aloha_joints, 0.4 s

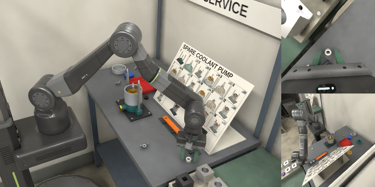R joints 37 59 65 0 55 -87, 508 -423 16, 0 1 -100, -76 65 0, 40. Torso joints 466. Base. Camera -43 -1059 873, 38 74 -55, 89 -46 0
[0.652, 1.038, 1.141, 0.003, 0.964, -1.521, 0.36, 0.466, 0.000, 0.000, 0.000]

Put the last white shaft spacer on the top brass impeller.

[0.651, 1.043, 1.140, 0.003, 0.962, -1.520, 0.00, 0.466, 0.000, 0.000, 0.000]
